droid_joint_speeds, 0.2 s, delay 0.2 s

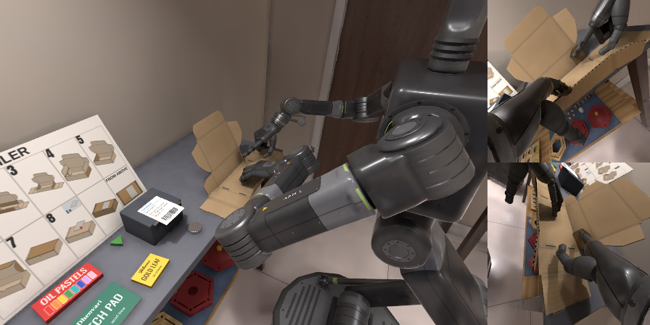R joints 31 50 -38 102 76 -57 -31, 455 -206 805, 4 8 -100, 52 85 9, 5, tips 55 74 95, 26 148 91, 5 40 64, -10 37 59, -24 37 54. L joints 51 20 -90 118 -1 -91 87, 383 -26 803, 21 -6 -98, -97 12 -22, 96, tips 15 12 123, 21 -106 124, 4 -107 125, -13 -107 121, -28 -105 102. Torso joints 284. Base. Camera 97 631 1364, 40 -74 -55, -88 -48 1

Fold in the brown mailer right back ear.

[0.00, 0.00, 0.00, 0.00, 0.00, 0.00, 0.00, 0.92, 0.000, 0.000, 0.000, 0.042, -0.002, 0.010, 0.000, 0.000, 0.000, 0.000, 0.000, 0.000, 0.000, 0.000, 0.000, 0.00, 0.00, 0.00, 0.00, 0.00, 0.00, 0.00, 0.00, 0.000, 0.000, 0.000, 0.000, 0.000, 0.000, 0.000, 0.000, 0.000, 0.000, 0.000, 0.000, 0.000, 0.000, 0.000, 0.000, 0.000, 0.000, 0.00]
